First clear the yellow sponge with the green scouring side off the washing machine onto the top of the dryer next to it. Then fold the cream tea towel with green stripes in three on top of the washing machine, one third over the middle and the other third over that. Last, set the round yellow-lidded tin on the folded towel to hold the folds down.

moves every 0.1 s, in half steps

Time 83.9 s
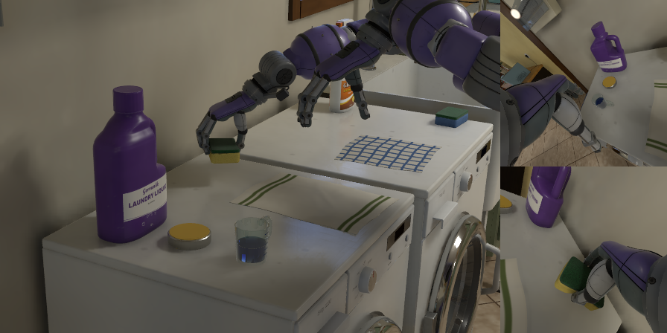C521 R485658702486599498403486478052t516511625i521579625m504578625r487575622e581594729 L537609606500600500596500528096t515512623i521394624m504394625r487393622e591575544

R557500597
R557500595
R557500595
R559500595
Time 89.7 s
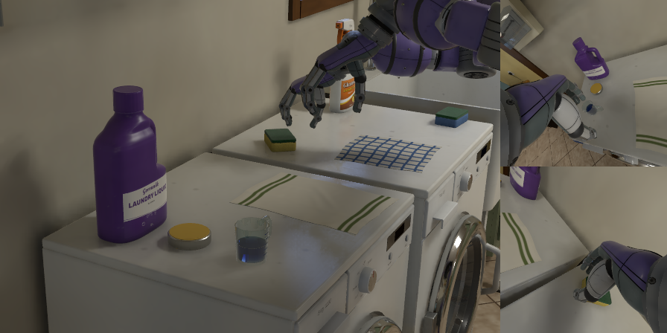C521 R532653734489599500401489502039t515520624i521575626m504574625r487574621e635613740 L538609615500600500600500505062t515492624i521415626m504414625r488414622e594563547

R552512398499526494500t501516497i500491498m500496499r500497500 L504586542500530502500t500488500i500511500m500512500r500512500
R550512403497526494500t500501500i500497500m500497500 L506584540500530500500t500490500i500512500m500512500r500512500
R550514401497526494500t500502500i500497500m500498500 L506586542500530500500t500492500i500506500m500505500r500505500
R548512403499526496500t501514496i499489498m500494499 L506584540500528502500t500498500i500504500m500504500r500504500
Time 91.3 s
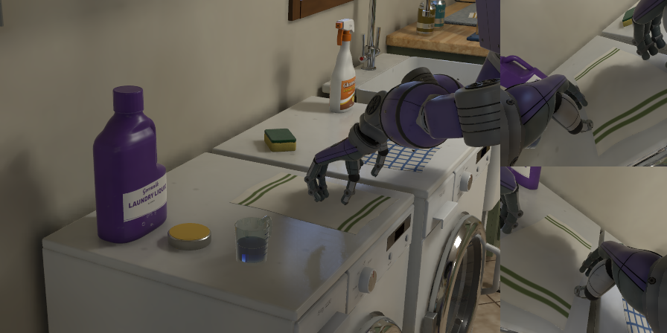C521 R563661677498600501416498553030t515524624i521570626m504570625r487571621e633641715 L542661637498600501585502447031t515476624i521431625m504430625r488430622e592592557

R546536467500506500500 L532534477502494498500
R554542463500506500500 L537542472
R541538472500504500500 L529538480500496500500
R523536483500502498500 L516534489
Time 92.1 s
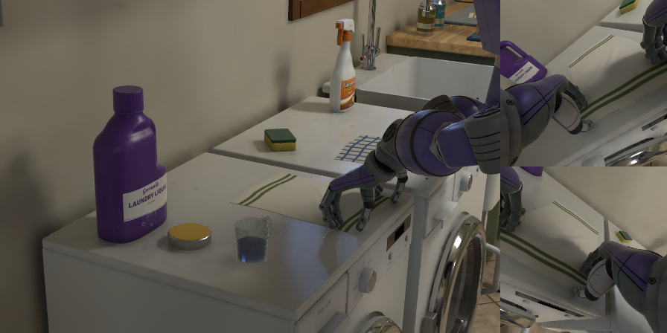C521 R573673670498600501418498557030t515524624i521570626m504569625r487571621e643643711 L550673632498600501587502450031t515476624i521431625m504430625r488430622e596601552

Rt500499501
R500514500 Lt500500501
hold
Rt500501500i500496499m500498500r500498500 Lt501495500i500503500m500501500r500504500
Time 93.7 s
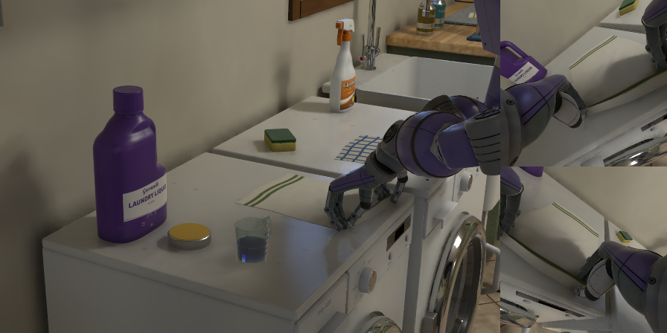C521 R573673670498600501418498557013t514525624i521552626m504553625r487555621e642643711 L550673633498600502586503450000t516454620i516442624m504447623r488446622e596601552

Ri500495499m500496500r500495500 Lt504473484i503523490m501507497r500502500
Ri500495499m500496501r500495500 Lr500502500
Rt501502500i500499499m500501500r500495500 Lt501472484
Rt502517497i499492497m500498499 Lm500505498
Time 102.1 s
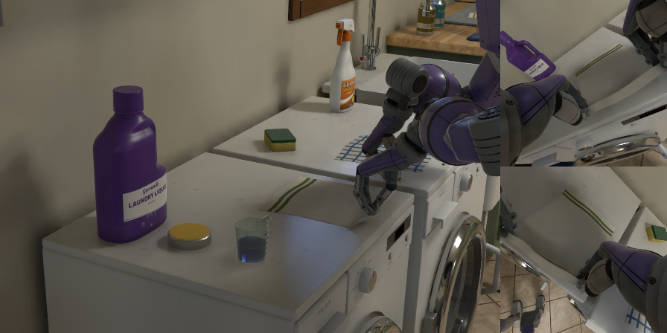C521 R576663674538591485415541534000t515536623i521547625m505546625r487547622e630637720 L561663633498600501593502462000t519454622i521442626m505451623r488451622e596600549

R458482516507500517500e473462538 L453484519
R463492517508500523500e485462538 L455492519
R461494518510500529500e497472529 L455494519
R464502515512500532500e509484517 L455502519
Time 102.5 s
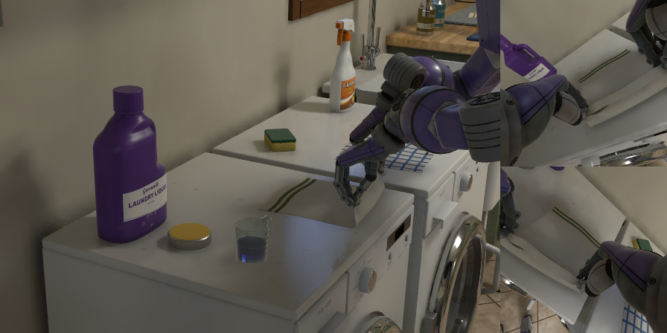C521 R567661677523597491410525536000t515536623i521547624m505546625r487547622e626629727 L552661637499600501593501462000t519454622i521442626m505451623r488451622e593597555

R468508512513500534500 L456508517
R472516512512500532500 L462516513
R476522511511500526500e529510494 L466522515
R479526508507500515500e522514490 L474526511
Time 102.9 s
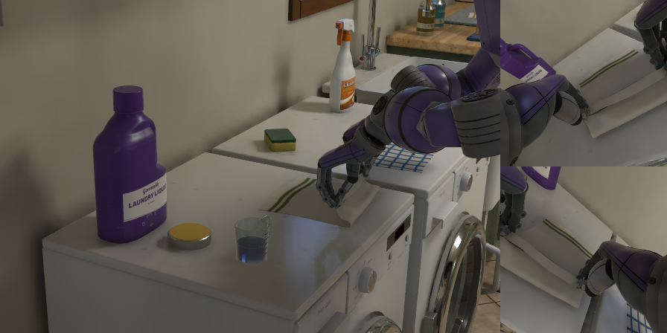C521 R560664680502600499407502537000t515536623i521547624m505546625r487547622e631629728 L544664640499600501592501462000t519454622i521442626m505451623r488451622e592598561

R481528508503500507500 L479528508
R485530507 L487532507
R489530504 L491530504
R494520501 L494518503
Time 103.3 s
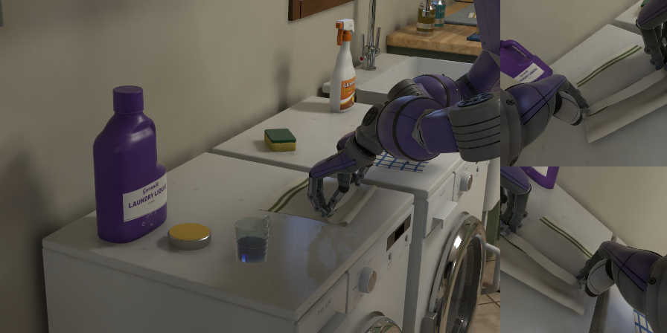C521 R556670682499600501407498537000t515536623i521547624m505546625r487547622e632631726 L540670642499600501592501462000t519454622i521442626m505451623r488451622e592601565

L498506500
hold
hold
R496500503 L494500501
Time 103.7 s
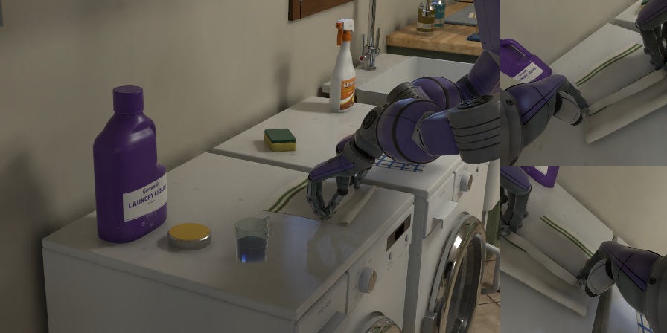C521 R556671682498600501407498537000t515536623i521547624m505546625r487547622e633631726 L540671642499600501592502462000t519454622i521442626m505451623r488451622e592602565

R491500504t504530485i497483491m500494495r500503501 L491500504t501475486i499522490m499503498r500497500
R487500507t502512495i499501498m499508499r500508500 L487500507t498496497i500507496m499492501r500492500
R487500507t500493501i500518501m499518501r499519501 L487498507t496517502i500492499m499485502r500482500
R487500507t500487502i500522501m500521502r500519500 L487498505t496523503i500489499m500484502r500485500
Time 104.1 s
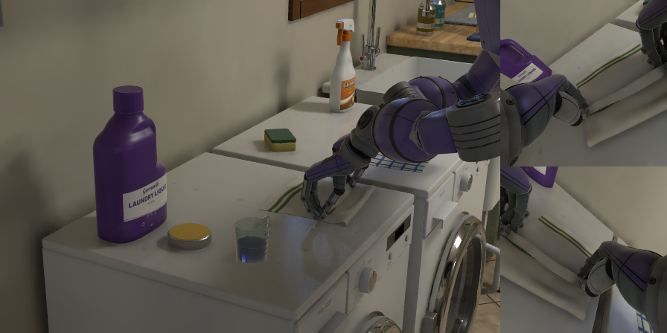C521 R554671683499600501407498537000t515538622i521553625m504554624r487556622e632631726 L538671643499600501593502462000t518456621i521441625m504444623r488443622e592601567

R487498505t500483503i500521500m500517501 L487498505t496525503i500487500m500485502e502512510
R485498505t500491501i500509500r501506499 L485500507t499511501i500493500m500492501r500494500e504518509
R485496505t500498500m500503500 L487498507t500502500i500498500e504516509
R487482507i500499500 L487482505i500501500r500497500e503510506
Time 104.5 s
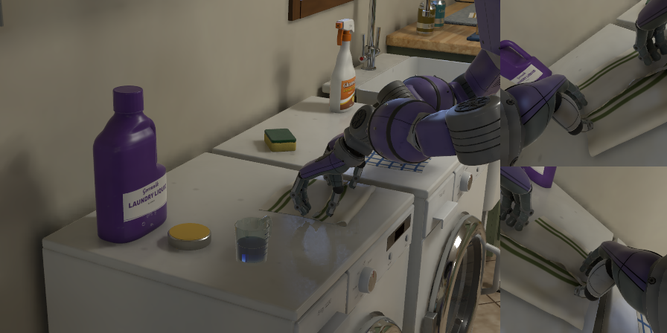C521 R551670684499600501407498538032t515523624i521571625m504570625r488570621e630631726 L535670644499600501592501462033t515478624i521429625m504430625r488431622e592604569

R489466506i500499500r500501500 L489466504e502504502
R487456507 L487456505e496492503
R483452507 L483452507
R480450510500500498500 L477450507
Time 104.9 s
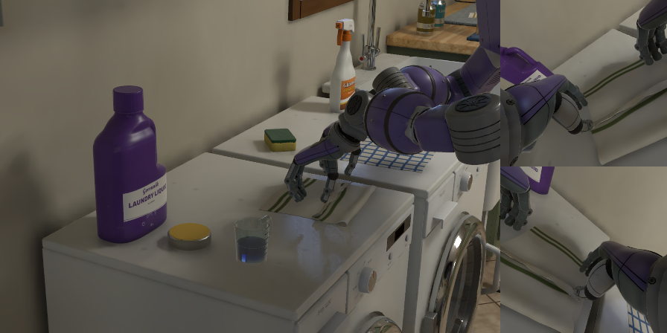C521 R548662685498600501407498538031t515524624i521570625m504570626r488570621e626629727 L532662645499600501593502462031t515476624i521430625m504430625r488430622e592602570

R474446515499500496500 L473448507500500498500
R471448518497500496500 L467450506497500496500
R465448521497500496500 L461448510497500494500
R462448524497500494500 L457448510497500494500
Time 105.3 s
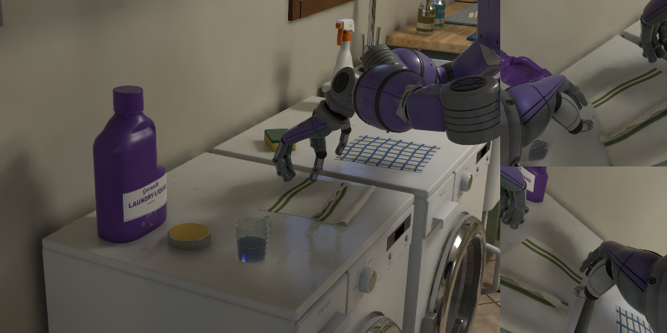C521 R542652688501600500407501538031t515524624i521570625m504570626r488570621e618626728 L525652646501600500592499462031t515476624i521430625m504430625r488430622e589595574

R460450526499500494500 L455448511499500496500
R475468517 L471468506500500498500
hold
hold
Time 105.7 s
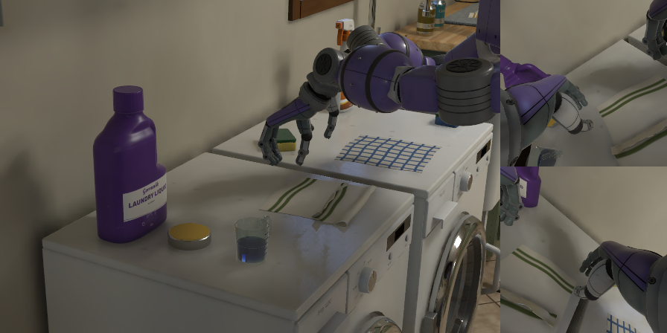C521 R537645692504600499407504537031t515524624i521570625m504570626r488570621e612622729 L519644648504600499592496462031t515476624i521430625m504430625r488430622e588591581

hold
R500502500 L500502500
R500516500500500498500e502516498 L500518500500500498500e493500497
R502536502e500544490 L500538500e484512493
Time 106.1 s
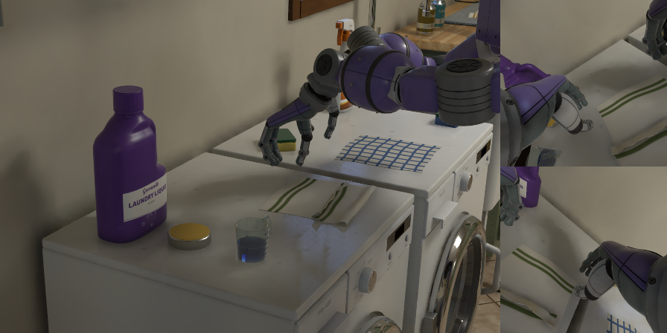C521 R537646692504600499407504537031t515524624i521570625m504570626r488570621e613623729 L519646648504600499592496462031t515476624i521430625m504430625r488430622e588591580

R502552502e501568485 L500554500500500498500e479530488
R502554500500500500500e501578482 L500554500e479540486
R498546500e499572482 L500544500e483534487
R498540498e497566482 L500536500e486530489
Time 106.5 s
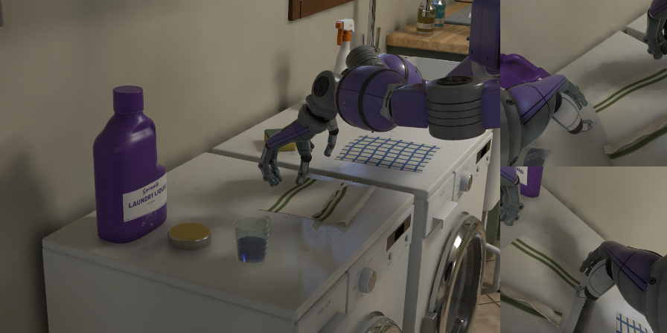C521 R538657692505600499407505537031t515524624i521570625m504570626r488570621e613638725 L520657648505600499592495462031t515476624i521430625m504430625r488430622e584598578

R498524498500500502500e491558485 L498522498500500502500e486522489
Re491540487 L498506500e491506494
R500500500 L498498500
hold
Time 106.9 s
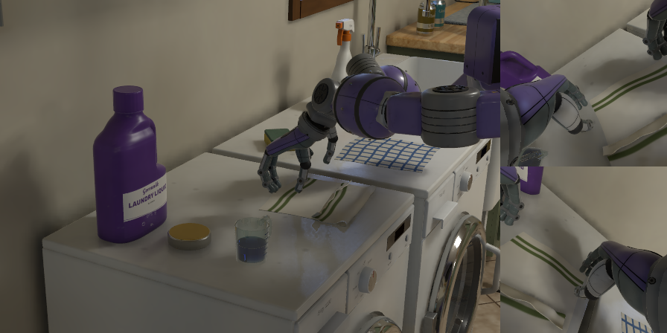C521 R537659692503600499407504537031t515524624i521570625m504570626r488570621e611646723 L519659648504600499592496462031t515476624i521430625m504430625r488430622e582600576

R500502500500500500500
hold
R498506502500502500500 L498504502
R490522512500510500500 L486522521502508500500e504534530
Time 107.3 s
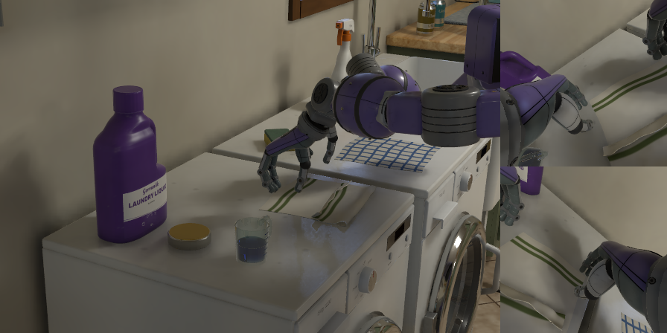C521 R537660692503600499407503538031t515524624i521570625m504570626r488570621e612646723 L519659648504600499592496462031t515476624i521430625m504430625r488430622e582600577

R480540522498518500500 L471542542506516499500e509550559
R478548525498520500500 L470550546506518499500e514546571
R481544520500516500500 L475544537504514499500e515532568
R490538510 L486540521502508500500
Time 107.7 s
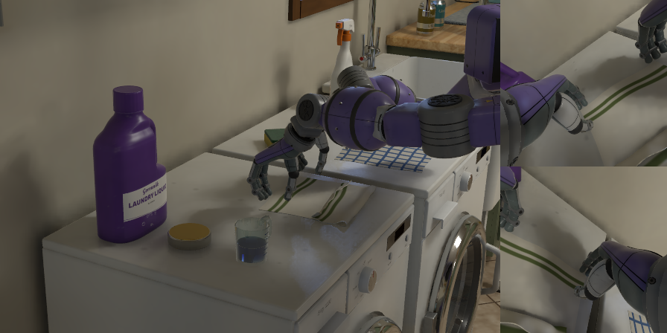C521 R533668696503600498413504549031t515524624i521570625m504570626r488570621e613649721 L514668656505600502588496452031t515476624i521430625m504430625r488430622e584608590

R496534503 L492536510
R498528500 L496528503
R500524502 L500524502
R502518500 L500518500
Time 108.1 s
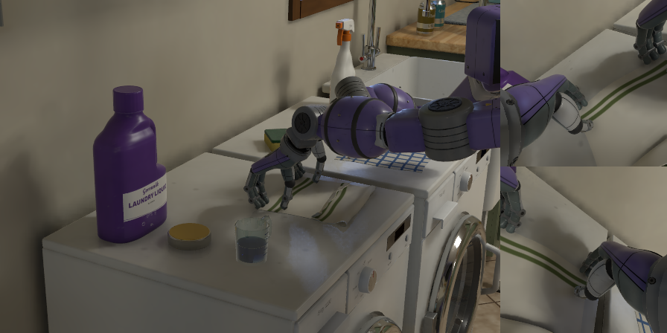C521 R532673697502600498413503549030t515524624i521569625m504569625r488570621e615650720 L513673658505600503587497451030t515476624i521431625m504431624r488430622e586611594

R502516500
Ri500501501 Li500499501m500498502
Li500498501
Rm500502501
Rt500504500i500498501m500498501r500496500 Lt500496500i500501501m500501502r500504500
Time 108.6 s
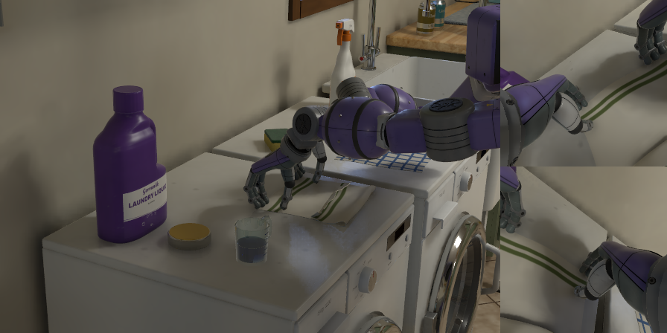C521 R532673697501600499413502550030t515524624i521569625m504569625r488570621e615650720 L512673658504600503587498451029t515476624i521432625m504432624r488430622e586611595

R504516499t500505500i500496500m500496501r500495500 L506516497t500495500i500503500m500503501r500505500
R506516497i500495500 L507516497i500504500m500503501r500505500
R509516496t500504500i500494500m500496500r500495500 L509516494t500496500i500504500m500503501r500506500
R509516494t500504500m500496500r500495500 L509516494t500496500m500503501r500505500
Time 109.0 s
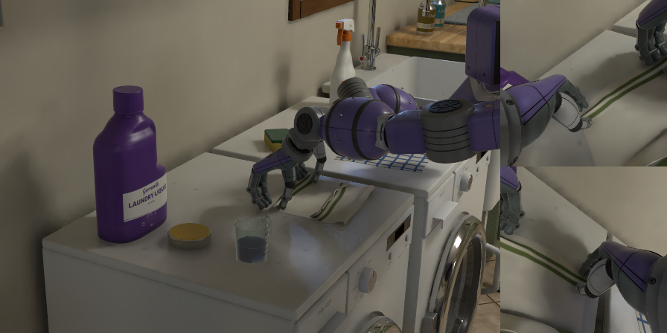C521 R533673697501600499413502550019t515530624i521564625m504563625r488564621e616650720 L513673658504600503587498451019t515470624i521436625m504438624r488437622e585612593

R509516496t500504500i500496500m500496500r500495500 L507516493i500503500m500503501r500506500
R509516496t500503500i500495500m500496501r500495500 L507516495t500497500i500503500m500503501r500506500
R509516496t500504500m500496501r500495500 L509516494t500497500i500503500m500503501r500506500
R509516494499500496500t500503500i500496500m500496500r500495500 L509516494t500497501i500502501r500506500
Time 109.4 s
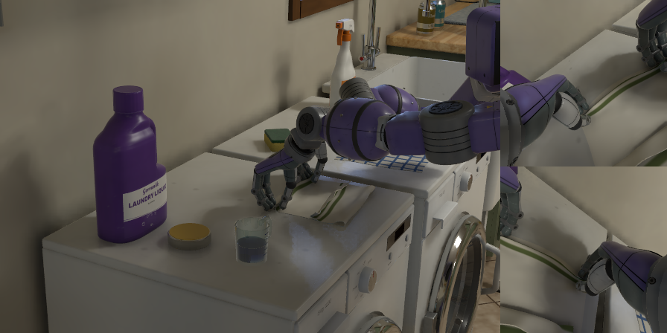C521 R534673696501600499413502550007t515535624i521558625m504557625r488557622e616651720 L515673657504600503587498451008t514465624i521441624m504443624r487444622e585612591

R509516494t500503500i500496500m500496500r500495500 L507514493t501497501i500502501m500502502r500506500
Rt500503501m500497501r500495500 L507516493t501497501i500502501m500502502r500506500
R506514497t500502501i500497501m500497501r500495500 Lt501496500i500504500m500503501r500506500
Rt500503501i500497501m500497501r500495500 L503516495t500495500i500504500m500503501
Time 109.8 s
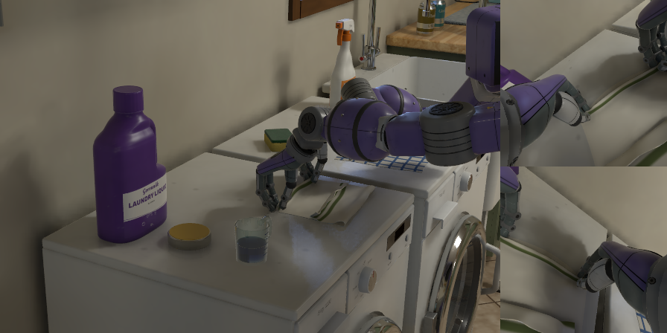C521 R535673695501600499413502550000t515539625i521554626m504553625r488551622e617651720 L515673656504600503587498451000t515461624i521445625m504447625r487452622e585612589

R504516499t500505500i500495500m500496500r500495500 Lt500495500i501504500m500503501
R504514499t500506500i500500499m500495500 L502514498500500498500t500494500i500505500m500499501
R502506498t500504499i500498499m500496500 L502506500t500499499i500506500
R501498496t502521492i499487495m500494497 L504498499i500507499
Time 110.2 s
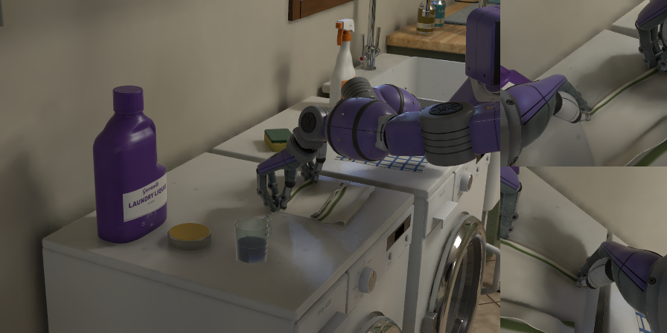C521 R535672695502600498413503550000t515540626i521553626m504550626r488547622e616651720 L516672656505600503587497451000t515461626i521447626m504447625r487453622e584611589

R503488493500500500500t504535482i498477491m501491494 L504488499498500500500t500494498i500504499m500501500
R509478494501500504500t506543474i497473487m501488492 L509478496497500505500t502477491i499511495m500505497
R515470493503500506500 L515472493498500509500t505462482i498518491m500510495
R515472493505500507500i497474486 L517472493498500511500t506456475i497524487m500511494e497496462
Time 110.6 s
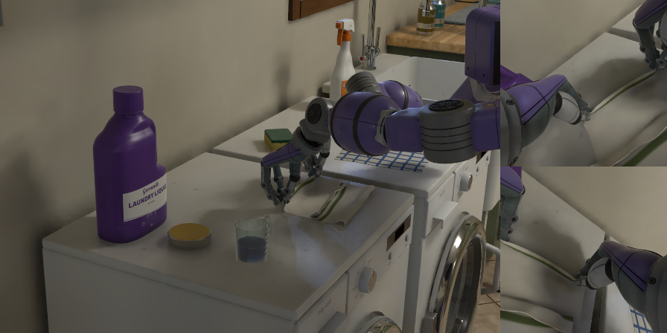C521 R537668694499600500413500550000t516542625i522552626m508551626r488547622e616651720 L518668656500600501587500451000t515459625i521448626m504449624r487453622e583609584

R509484496 L509484496500500508500t506456475
hold
Lm503510495
hold
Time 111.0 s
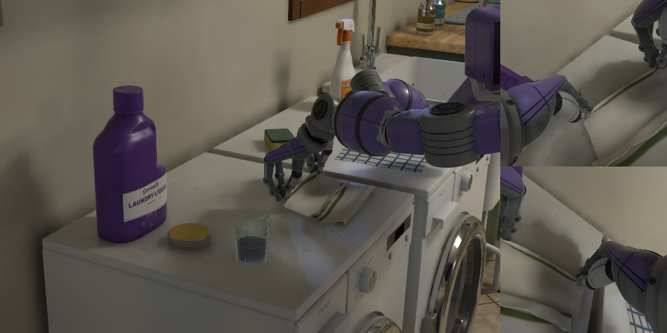C521 R538666694498600501413498550000t516542625i522552626m508552626r488547622e617650721 L518667655498600501587503451000t515456624i522446627m504449624r487453622e583609581

Li496528486
hold
R498502500
L498500498
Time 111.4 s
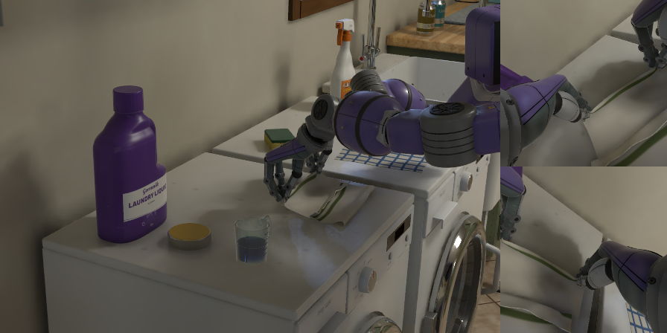C521 R538667694498600501413498550000t516542625i522552626m509552626r488547622e617650721 L518667655498600501587502451000t516456624i522446627m505448625r487453622e583609581

L498502498
R500502500
hold
hold
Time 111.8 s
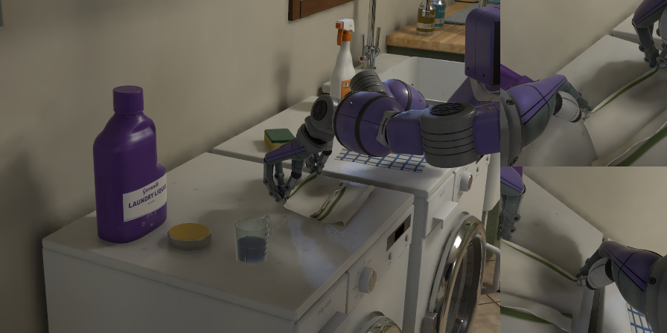C521 R538667694498600501413498550000t515542624i522552626m509553626r488547622e617650720 L518667655498600501587502451000t515455624i522445627m505448625r487453622e583610581

hold
hold
hold
hold
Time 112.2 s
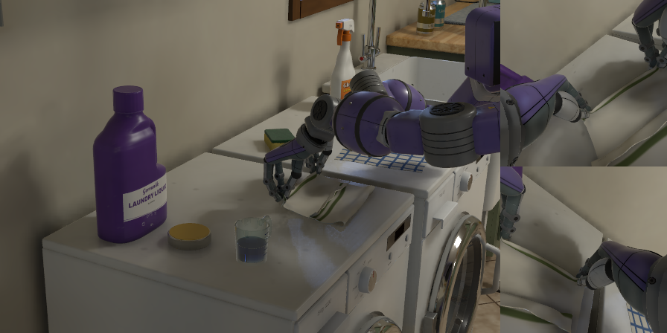C521 R538667694498600501413498550000t515542625i522552626m509553626r488547622e617650720 L518667655498600501587502451000t515455624i522446627m506447625r487453622e583609581

hold
hold
hold
hold
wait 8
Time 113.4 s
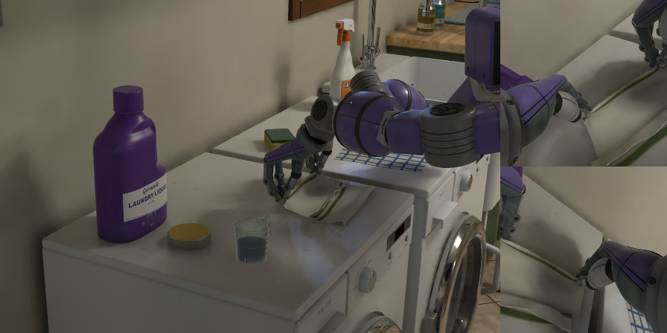C521 R538667694498600501413498550000t515542625i522552626m509553626r488547622e617650720 L518667655498600501587502451000t515455624i522445627m506447625r487453622e583609581

hold
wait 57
R494506501497500494500 L494508503497500494500
R489514504494500491500 L489514506494500491500
R489518506 L489518508495500493500
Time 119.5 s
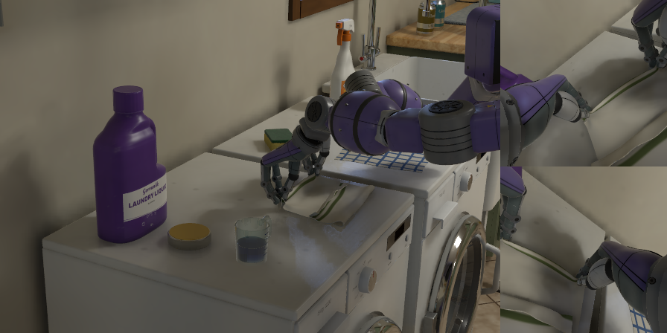C521 R536669694502600498413503550000t515542624i522552626m509553626r488547622e615650720 L517669656502600499587498451000t515455624i522445627m506447625r487453622e584610585

R491518506 L493518503
R494518503 L494516501
R496518503 L496516501
L496512503
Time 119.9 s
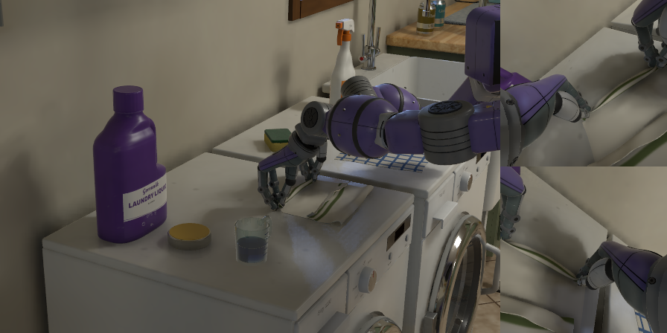C521 R535672695502600498413503550000t515542624i522552626m509553626r488547622e616651720 L516672656502600498587497451000t515455624i522445627m506447625r487453622e585611589

R500504502500500498500
R500504500
hold
hold
hold
